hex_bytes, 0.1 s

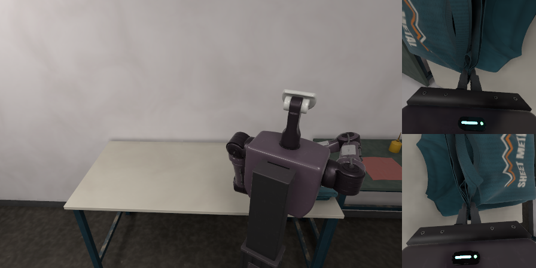R 487 1027 1156, 28 91 32, 96 -27 -7, 7. L 478 1028 1384, 39 87 29, -92 40 5, 6. Base. Camera 1123, -1 50 87, 100 3 0

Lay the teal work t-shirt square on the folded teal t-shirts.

7EB793835800800800F67813879829800800800F45800800800
